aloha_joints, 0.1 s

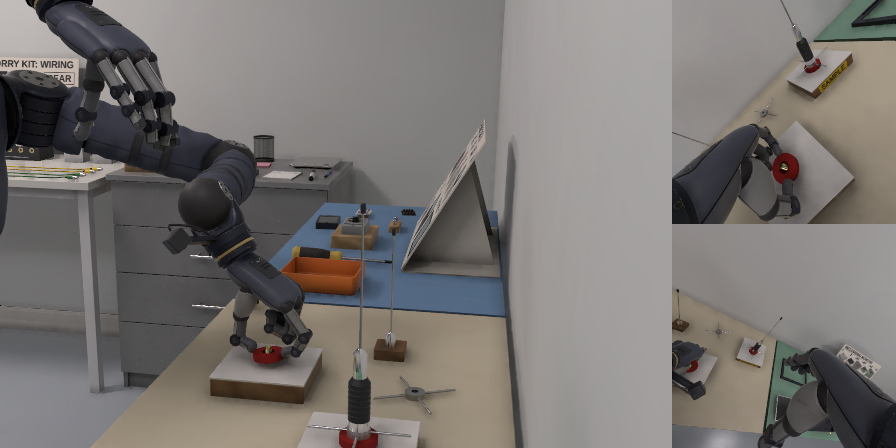R joints 112 28 -77 104 -101 98 -106, 509 -60 348, 0 0 -100, 100 0 0, 96, tips 15 -12 123, 21 106 124, 4 106 125, -13 107 122, -28 104 102. L joints 66 40 -78 108 37 -79 73, 563 141 33, -1 -1 -100, -100 -9 1, 22, tips 17 -21 107, 17 -72 108, 6 -45 63, -10 -43 56, -22 -42 51. Torso joints 681. Camera 1081 -709 450, -43 87 -23, 89 45 1
[1.154, 0.703, -1.368, 1.881, 0.646, -1.383, 1.283, 0.23, 0.017, -0.021, 0.107, 0.017, -0.072, 0.108, 0.006, -0.045, 0.063, -0.010, -0.043, 0.056, -0.022, -0.042, 0.051, 1.955, 0.496, -1.349, 1.823, -1.771, 1.718, -1.854, 1.00, 0.015, -0.012, 0.123, 0.021, 0.106, 0.124, 0.004, 0.106, 0.125, -0.013, 0.107, 0.122, -0.028, 0.104, 0.102, 0.681]

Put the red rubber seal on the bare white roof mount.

[1.145, 0.700, -1.372, 1.873, 0.635, -1.373, 1.284, 0.08, 0.017, -0.028, 0.104, 0.018, -0.065, 0.105, 0.006, -0.045, 0.063, -0.010, -0.043, 0.055, -0.021, -0.042, 0.051, 1.955, 0.495, -1.349, 1.822, -1.771, 1.718, -1.854, 1.00, 0.015, -0.012, 0.123, 0.021, 0.106, 0.124, 0.004, 0.106, 0.125, -0.013, 0.107, 0.122, -0.028, 0.104, 0.102, 0.681]
